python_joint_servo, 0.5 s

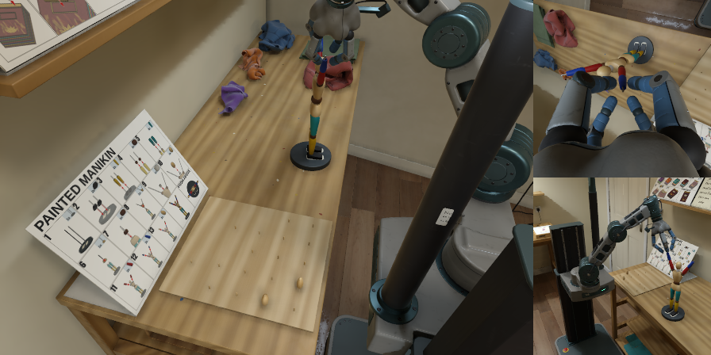R joints 2 -71 30 37 -74 111 -9, 402 391 406, 43 13 -90, -78 56 -29, 32, tips 0 -25 157, 25 0 157, 0 26 158, -26 0 158. Torso joints 595. Base. Camera -431 306 758, 70 20 -68, 27 -96 0
arm.servo_j([0.037, -1.234, 0.524, 0.640, -1.289, 1.943, -0.161])
arm.gripper.move(0.032)
arm.move_thumb(0.000, -0.025, 0.157)
arm.move_index(0.025, 0.000, 0.157)
arm.move_middle(0.000, 0.026, 0.158)
arm.move_ring(-0.026, 0.000, 0.158)
torso.move(0.595)
base.move(0.000, 0.000, 0.000)

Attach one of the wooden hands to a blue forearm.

arm.servo_j([-0.042, -1.179, 0.458, 0.687, -1.165, 1.974, -0.257])
arm.move_thumb(0.000, -0.026, 0.157)
arm.move_index(0.026, 0.000, 0.157)
arm.move_ring(-0.027, 0.000, 0.158)
